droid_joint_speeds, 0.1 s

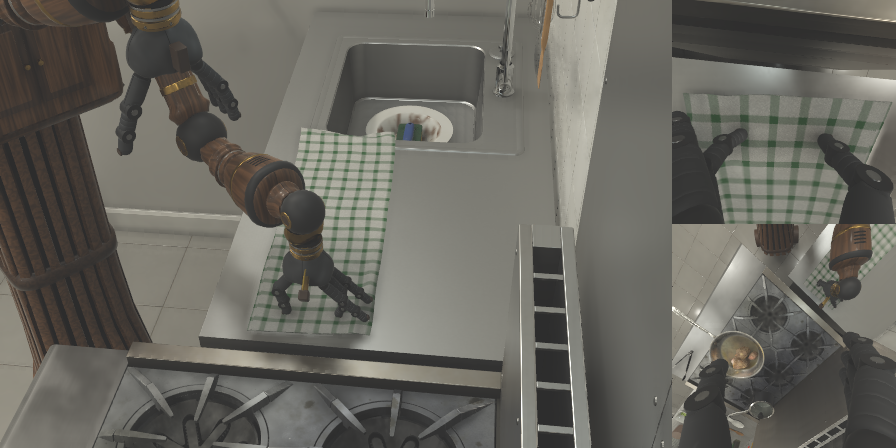R joints 110 -22 6 8 -115 -66, 664 29 583, 0 0 -100, 0 100 0, 126, tips 0 -75 145, 23 74 147, 0 74 147, -23 74 147. L joints 25 2 74 2 -99 45, 590 258 32, 0 0 -100, -69 -72 0, 81, tips 0 49 145, 23 -101 130, 0 -50 146, -23 -103 129. Torso joints 938. Camera 1598 -367 1225, -63 43 -64, 59 80 -4

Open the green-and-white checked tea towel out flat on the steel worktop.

[0.00, -0.01, 0.00, 0.00, 0.00, 0.01, 0.00, 0.000, 0.000, 0.000, 0.000, 0.000, 0.000, 0.000, 0.000, 0.000, 0.000, 0.000, 0.000, -0.03, -0.01, 0.05, 0.01, 0.01, -0.02, 0.36, 0.000, 0.000, 0.000, 0.000, 0.000, 0.000, 0.000, 0.000, 0.000, 0.000, 0.000, 0.000, 0.000]
